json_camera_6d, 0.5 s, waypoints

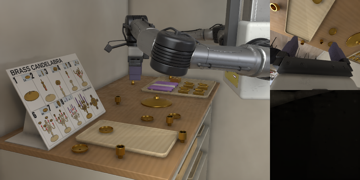R 238 -169 1980, 0 96 26, 93 10 -35, 58. L 3 -60 1094, -1 97 26, 6 -26 96, 94. Base. Camera 1321, 1 -97 -26
{"right": {"position": [0.238, -0.169, 1.980], "rotation": [0.367, -0.244, 0.898, 0.930, 0.099, -0.354], "gripper": 0.058}, "left": {"position": [0.003, -0.060, 1.094], "rotation": [-0.998, -0.022, 0.060, 0.064, -0.261, 0.963], "gripper": 0.094}, "base": [0.000, 0.000, 0.000]}

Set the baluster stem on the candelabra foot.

{"right": {"position": [0.238, -0.166, 1.981], "rotation": [0.367, -0.243, 0.898, 0.930, 0.100, -0.354], "gripper": 0.018}, "left": {"position": [0.003, -0.060, 1.094], "rotation": [-0.998, -0.022, 0.060, 0.064, -0.261, 0.963], "gripper": 0.094}, "base": [0.000, 0.000, 0.000]}
